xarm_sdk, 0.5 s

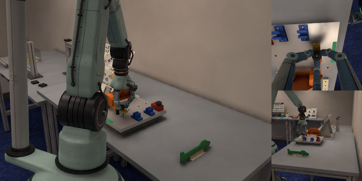R 320 62 98, 2 1 -100, -55 83 0, 21, tips 0 -18 146, 16 9 146, -16 10 146. Base. Camera -623 -450 612, 84 39 -38, 43 -90 1
arm.set_servo_cartesian([319.6, 61.5, 97.6, -179.9, 1.1, -146.4])
arm.set_gripper_position(123)
arm.move_thumb(0.0, -18.0, 145.6)
arm.move_index(16.1, 9.2, 145.6)
arm.move_middle(-15.7, 9.7, 145.8)
base.move(0.0, 0.0, 0.0)

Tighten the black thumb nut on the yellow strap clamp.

arm.set_servo_cartesian([319.5, 61.3, 98.4, -180.7, 0.6, -205.8])
arm.set_gripper_position(27)
arm.move_thumb(0.0, 3.0, 133.6)
arm.move_index(-10.9, -5.8, 126.6)
arm.move_middle(12.3, -7.3, 125.8)
base.move(0.0, -0.1, 0.0)
